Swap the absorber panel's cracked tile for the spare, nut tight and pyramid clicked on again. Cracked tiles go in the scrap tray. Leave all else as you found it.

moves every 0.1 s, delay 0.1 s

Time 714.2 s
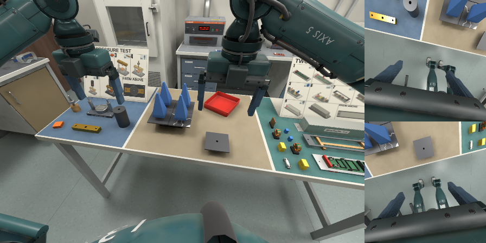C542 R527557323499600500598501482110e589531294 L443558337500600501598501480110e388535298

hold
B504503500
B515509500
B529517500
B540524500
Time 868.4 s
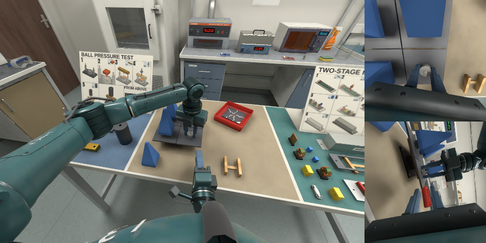C542 R514611329500506600500400506026e574616228 L508615354500600501589501454027e442562319

L500500500500526500500
L500500500500526500500
L500500500500526500500
L500499500500521500500
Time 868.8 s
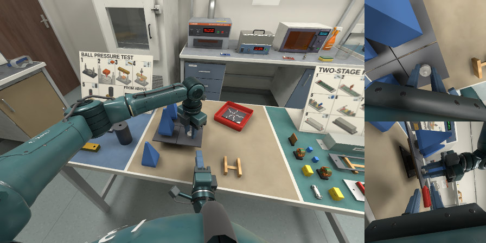C542 R513610331500506600500400506026e574615230 L508614356500600501564501423027e441560321

L500499500500515500500
L500499500500508500500
hold
hold
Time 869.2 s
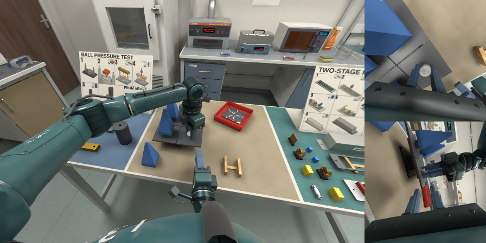C542 R513610331500506600500400506026e574615229 L508614356501600501548501412027e441560321

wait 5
L500498500500500500509
hold
hold
hold
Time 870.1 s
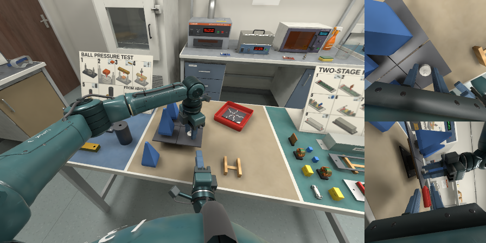C542 R513610331500506600500400506026e574615229 L508613356501600501548501412036e441560321

L500501500500494500500
L500501500500484500500
L500501499500472500500
L500500499499461500500e500502499
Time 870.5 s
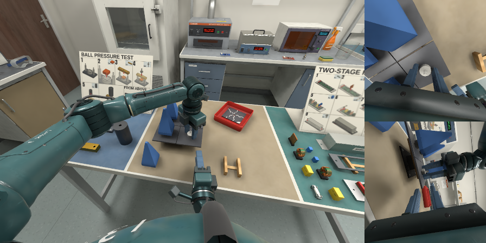C542 R513610331500506600500400506026e574615230 L508614356500600502562501422036e441560321

L500500500499453500500
L500500501500451500500
L500501500500451500500
L499500500500451500500
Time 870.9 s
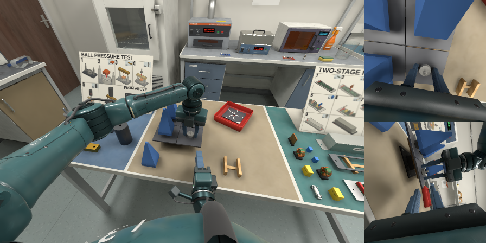C542 R513610331500506600500400506026e574615229 L508614356500600501598500480036e442562320

L499500500500451500500e501504499
L500500500500451500500
L500500500500451500500
L500500500500451500500
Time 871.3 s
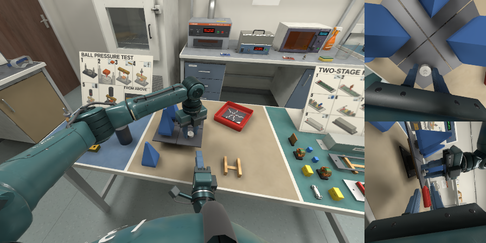C542 R513610331500506600500400506026e574615229 L508614356499600500585501552036e442565319

L501500500500451500500e502505498
L500500500500451500500
L500500500500456500500
L500501499500467500500
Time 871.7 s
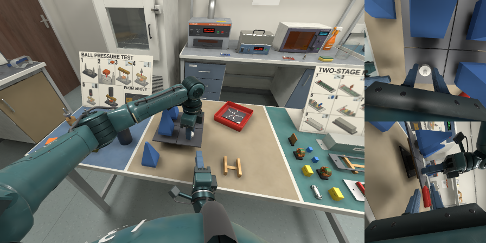C542 R513610331500506600500400506026e574615229 L507614356499600500528501596036e443568318

L500500500500479500500
L500500500500491500500
hold
hold
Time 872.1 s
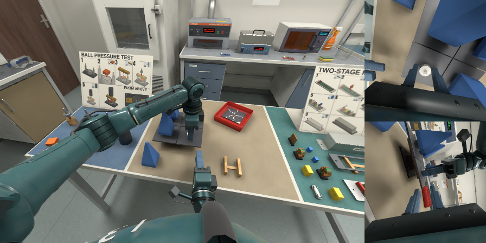C542 R513610331500506600500400506026e574615229 L507614355499600499502501600036e444570318

L500500500500500500497
hold
L500500500500500500497
hold
L500500500500500500497
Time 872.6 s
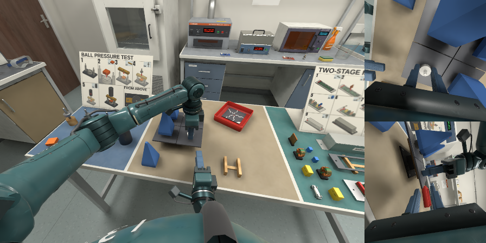C542 R513610331500506600500400506026e574615229 L507614355499600499502501600030e444570318

hold
L500500500500500500497
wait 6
L500501500
hold
hold
L500501500500506500500
L500501500500512500500
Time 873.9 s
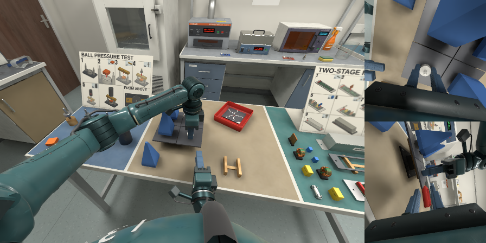C542 R513610331500506600500400506026e574615230 L507614356499600499502501600027e444570318

L500501500500519500500
L500501500500524500500
L500501500500526500500e498493503
L500501500500526500500
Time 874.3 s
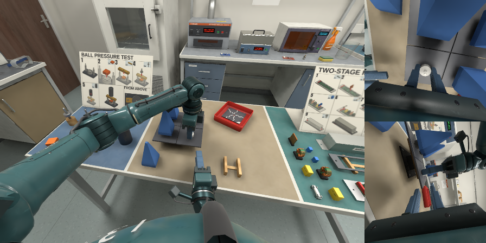C542 R513610331500506600500400506026e574615230 L507614356499600500528501596027e444569318

L500501500500526500500
L500501499500526500500
L500501499500526500500
L500501500500527500500
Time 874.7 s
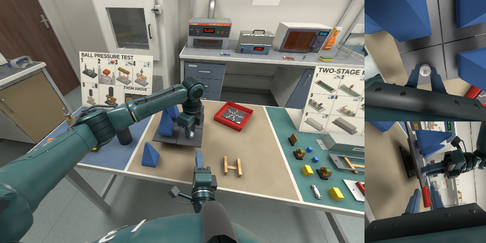C542 R512615330500506600500400506026e572620228 L506618355499600500563501577027e441571318

L500501500500527500500
L500501500500526500500
L500501499500526500500
L500501499500526500500
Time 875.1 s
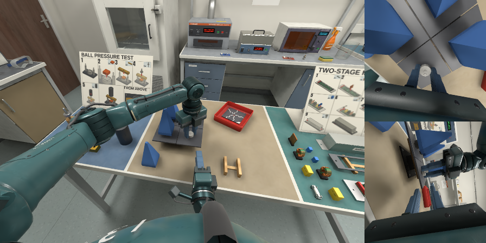C542 R512615330500506600500400506026e572620228 L506618355499600500589501546027e441570318

L500501499500526500500e499495502
L500501499500527500500
L500501499500527500500
L500501499500526500500
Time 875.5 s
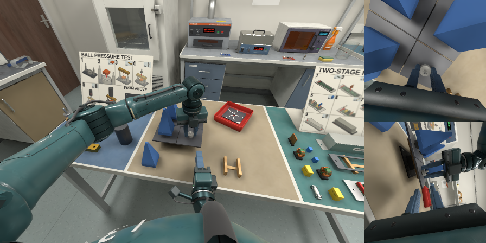C542 R512615329500506600500400506026e572619228 L506618355499600501600501507027e440568319

L500501499500526500500
L500501499500526500500
L500500499500526500500
L500500500500526500500
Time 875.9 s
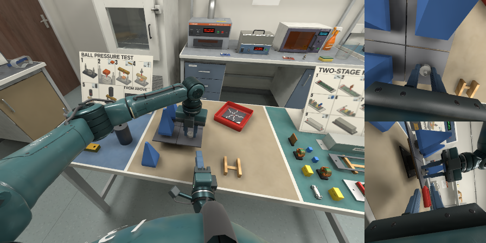C542 R512615330500506600500400506026e572620228 L506618355500600501595501468027e440567319

L500500500500519501500
L500500500500499500500
hold
hold
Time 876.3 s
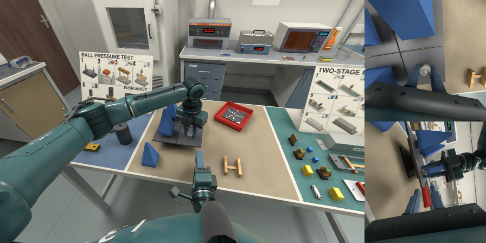C542 R512615330500506600500400506026e572620228 L506619355500600501586501449027e440566319

hold
hold
L500500500500500500494
hold
L500500500500501500500
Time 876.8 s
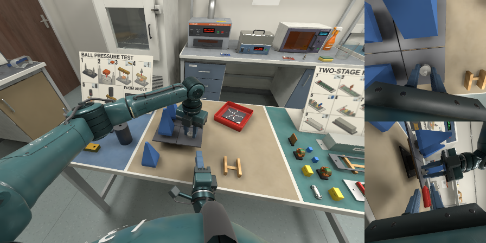C542 R512615330500506600500400506026e572620228 L506619355500600501587501451027e440567319

L500500500500502500500
L500500500500502500500
L500500500500502500500
L500500500500502500500
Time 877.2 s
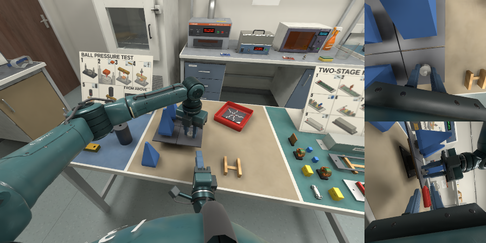C542 R512615330500506600500400506026e572620228 L506619355500600501586501449026e440567319

L500500500500502500500
hold
hold
L500500500500501500500
L500500500500502500500
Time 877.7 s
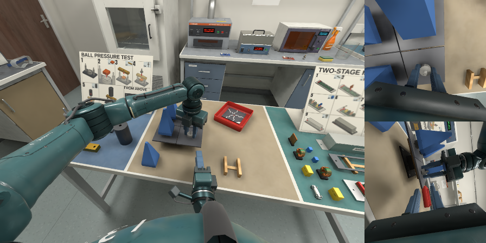C542 R512615330500506600500400506026e572620228 L506619355500600501585501448026e440567319

hold
hold
L500500500500501500500
L500500500500502500500
hold
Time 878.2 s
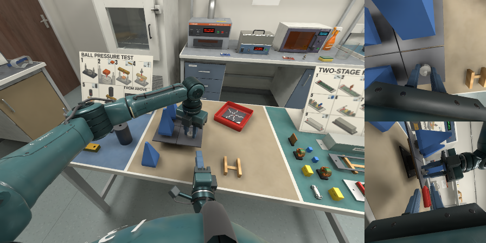C542 R512615330500506600500400506026e572620228 L506619355500600501584501447026e440567319

hold
L500500500500501500500
hold
L500500500500502500500
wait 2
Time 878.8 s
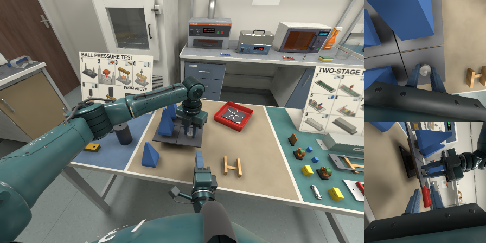C542 R512615330500506600500400506026e572620228 L506619355500600501583501445026e440566319

L500500500500501500500
L500500500500502500500
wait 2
L500500500500501500500
hold
L500500500500502500500
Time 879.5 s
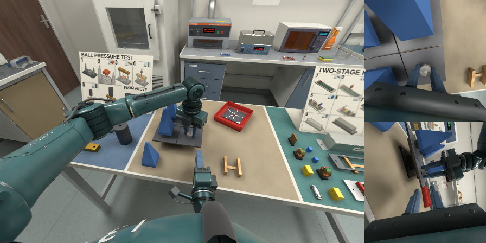C542 R512615330500506600500400506026e572620228 L506619355500600501583501444026e440566319

hold
L500500500500503500500
hold
hold
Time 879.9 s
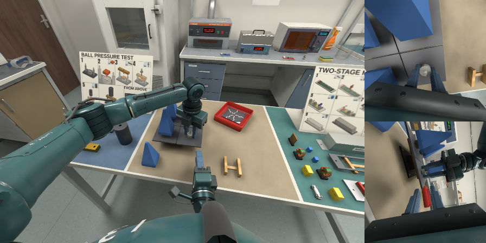C542 R512615330500506600500400506026e572620228 L506619355500600501581501442026e440566319

L500500500500501500500
L500500500500502500500
hold
hold
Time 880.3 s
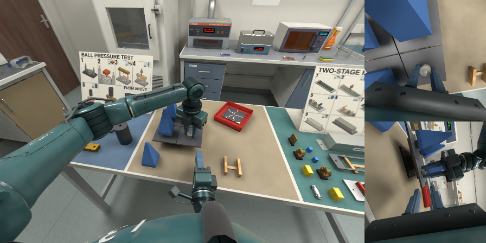C542 R512615330500506600500400506026e572620228 L506619355500600501580501440026e440566319

hold
L500500500500502500500
hold
hold
L500500500500502500500
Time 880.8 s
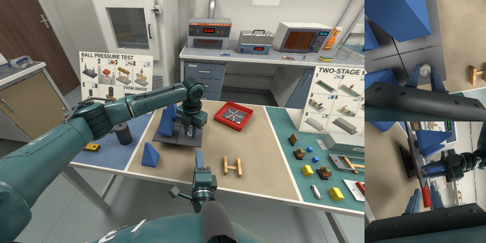C542 R512615330500506600500400506026e572620228 L506619355500600501580501440026e440566319

hold
L500500500500502500500
L500500500500503500500
hold
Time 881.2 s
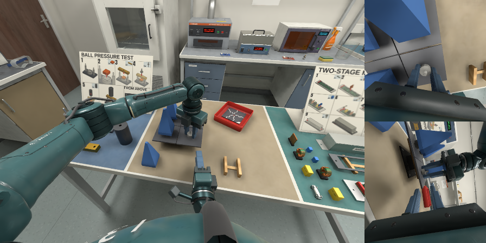C542 R512615330500506600500400506026e572620228 L506619355500600501578501438026e440566319

L500500500500499500500
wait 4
L500500500500501500500
hold
L500500500500502500500
L500500500500503500500
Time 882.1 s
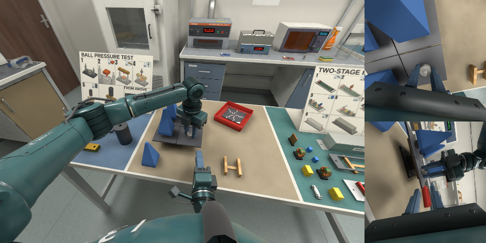C542 R512615330500506600500400506026e572620228 L506619355500600501578501438026e440566319

L500500500500503500500
L500500500500503500500
hold
hold
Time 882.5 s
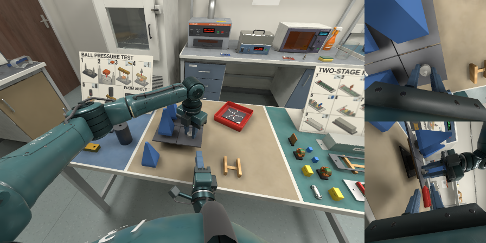C542 R512615330500506600500400506026e572620228 L506619355500600501576500436026e440566319

R502499498 L500500500500501500514
R504499496 L500499500500501500516
R507498494 L500495500500499500500
R510497493 L500490500500497500511
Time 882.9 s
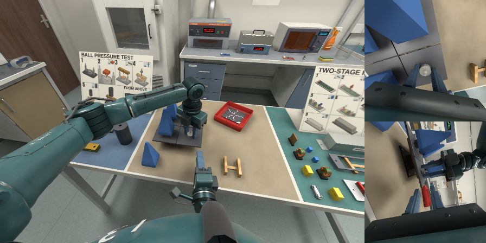C542 R516610328501506600500400506026e575615226 L510614354500600501576501434035e443562319

R512496491 L500484499500495500500
R513496489 L500479498500494500509
R513496488 L498476495502492499500
R513496489 L496476491504490498512
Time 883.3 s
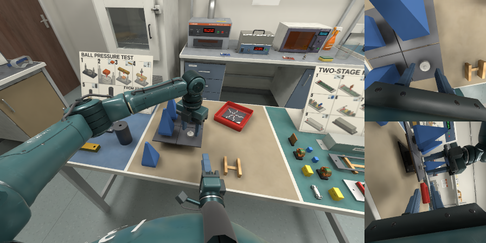C542 R518613325500506600500400506026e578618223 L506612354500600501580500440055e439564320

R513496489 L494478485506489497500
R514497489500500500509 L492481481507490497515
R514497489 L491485479508490496500
R514498490500500500518 L488487480509490496506
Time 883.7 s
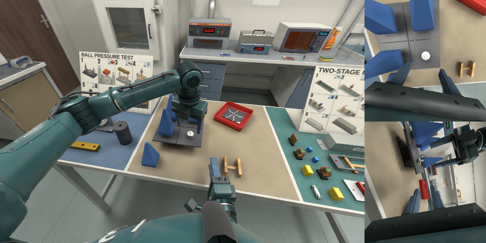C542 R523611320500506600500400506031e584616219 L504602348504599510588502453076e432562319

R514498491 L483491482510492496500
R514498491500500500520 L479494485510494496500e470499492
R515499490 L476498488509495496500
R516499491500501500517 L473500491510495497500
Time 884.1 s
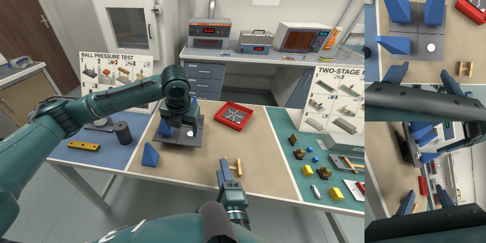C542 R530610315500506600500400506058e591612214 L497598340508596526594502465082e420563317

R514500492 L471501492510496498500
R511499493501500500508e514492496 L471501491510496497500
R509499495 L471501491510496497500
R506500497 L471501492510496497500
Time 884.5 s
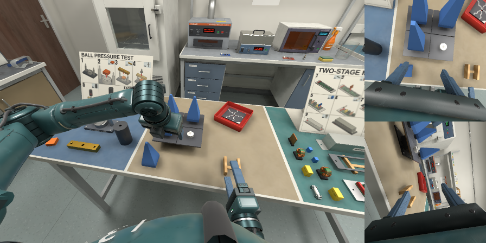C542 R536610312500506600500400506080e597608211 L484598336510590542596502472082e405564310

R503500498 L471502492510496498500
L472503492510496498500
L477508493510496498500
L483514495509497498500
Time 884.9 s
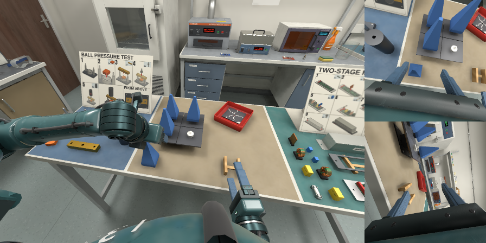C542 R540606310500505600500400505080e601603210 L474594333511582556598502478082e393560299

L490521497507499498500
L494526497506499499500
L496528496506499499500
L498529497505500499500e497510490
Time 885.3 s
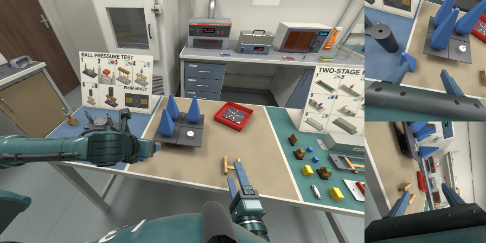C542 R540606310500505600500400505080e601603210 L469603331511575565598502481082e387564291

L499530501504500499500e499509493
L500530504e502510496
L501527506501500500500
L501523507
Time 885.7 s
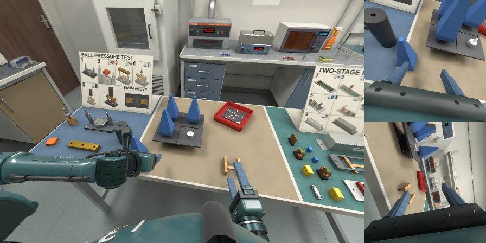C542 R537610311500505600500400505080e599607210 L466620331512571570598501482082e384572288

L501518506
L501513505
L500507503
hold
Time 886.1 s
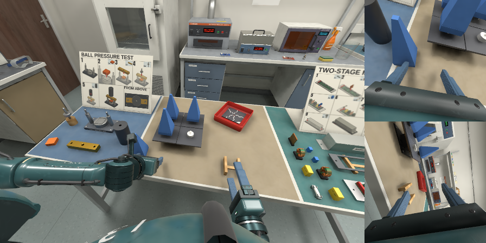C542 R539605312500505600500400505080e601602212 L468623335511570570598502482082e388571289

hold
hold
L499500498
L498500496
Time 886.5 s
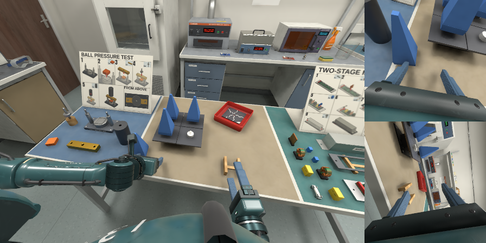C542 R539605312500505600500400505080e601602212 L468623335512570570598502482082e388571289

L497500493
L496500491
L494500491500499500500
L492500492500498500500
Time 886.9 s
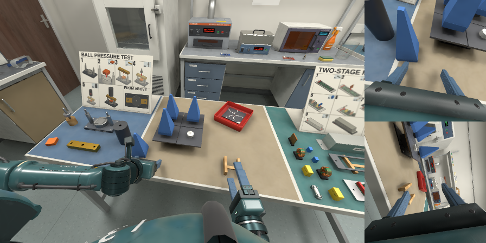C542 R539605312500505600500400505080e601602212 L466623332512570570598502482082e386570287

L488500496500497500500
L485501500500496500500
L485501502500496500500
L485501502500495500500
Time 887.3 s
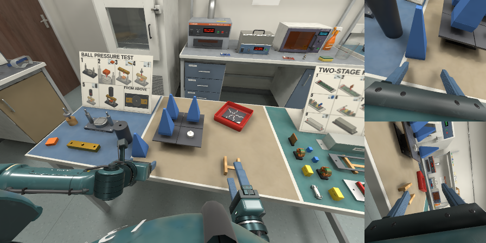C542 R539605312500505600500400505080e601602212 L461624331508570571599502487082e383569284

L485501502500495500500
L487501504500496500500
L492501508
L496501511500499500500
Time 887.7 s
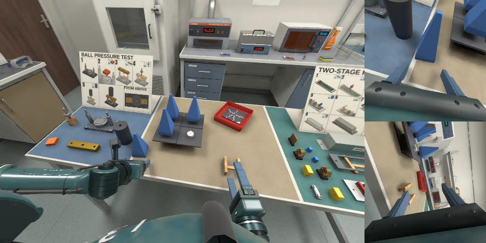C542 R539605312500505600500400505080e601602212 L455624332504570571600501493082e381566282

L499501514e502497505
L501502514e503498507
L501502514
L501502514
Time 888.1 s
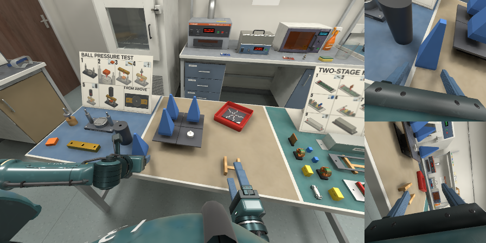C542 R537610311500505600500400505080e599607210 L453630337503570571600501494082e380570282

L501502515
L501502515
L501501513
L501501511
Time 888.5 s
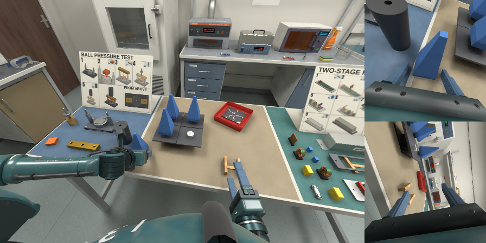C542 R539605312500505600500400505080e601602212 L455626345503570571600501494082e383566286

L500501508
L500501506
hold
hold
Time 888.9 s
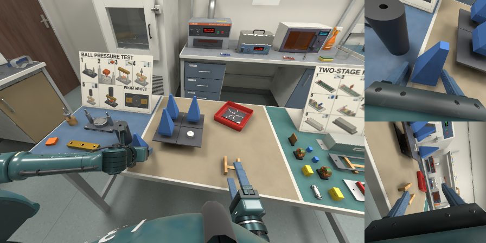C542 R539605312500505600500400505080e601602212 L455626348503570571600501494082e384566287

hold
L500500500500500500494
hold
hold
L500500500500500500494
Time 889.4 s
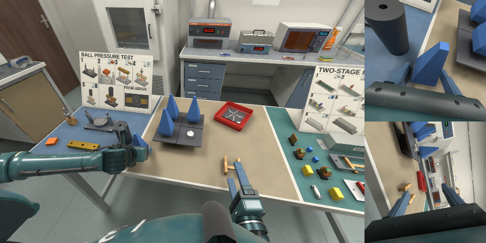C542 R539605312500505600500400505080e601602212 L455626348503570571600501494076e384566287

hold
L500500500500500500494
hold
L500500500500500500494
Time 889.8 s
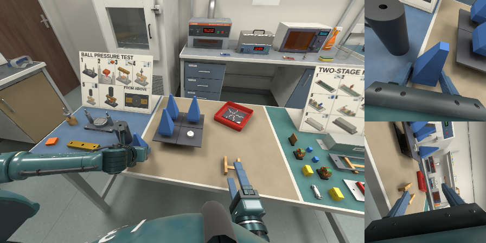C542 R539605312500505600500400505080e601602212 L455626348503570571600501494064e384566287

hold
L500500500500500500494
hold
hold
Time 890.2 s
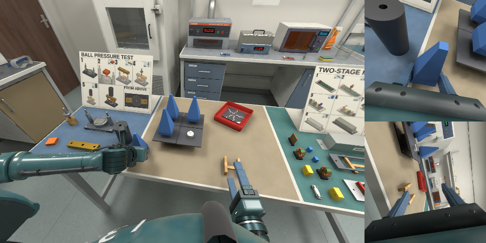C542 R539605312500505600500400505080e601602212 L455626348503570571600501494056e384566287

hold
L500500500500500500494
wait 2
L500496500
L500491499
L500487497
L501484495
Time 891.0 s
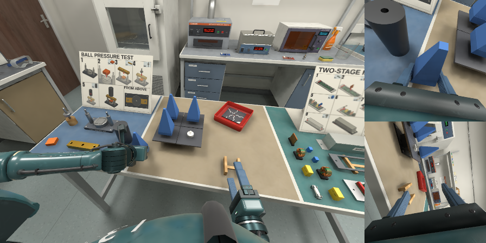C542 R539605312500505600500400505080e601602212 L455624348503570571600501494055e383566287

L504480494500501500500
L507479492500502500500
L509479491501502500500
L511481490500503500500
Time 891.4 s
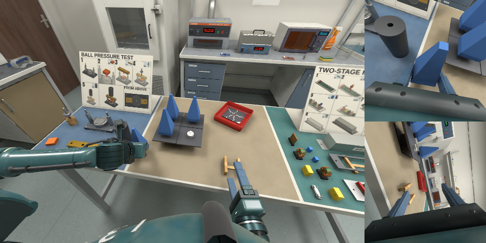C542 R539605312500505600500400505080e601602212 L457616345505570571600501492055e382563287

L515484491500503500500e505497509
L518486492500502500500
L520489493500502500500
L522491495
